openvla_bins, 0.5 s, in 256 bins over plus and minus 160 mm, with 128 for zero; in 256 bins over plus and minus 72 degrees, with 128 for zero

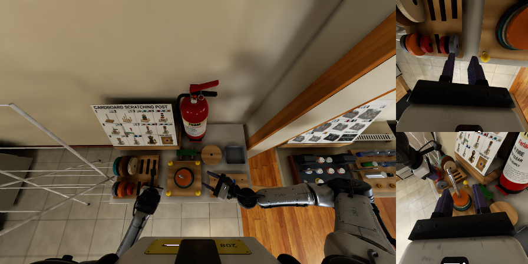R 43 212 594, -86 -30 41, 44 -83 33, 42. L -231 293 685, -21 11 97, 95 26 18, 29. Base. Head 0 69. Camera 913, 0 -36 -93

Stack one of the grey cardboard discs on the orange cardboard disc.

128 128 128 128 128 128 114 103 132 137 109 141 103 80 128 128 128 128 128
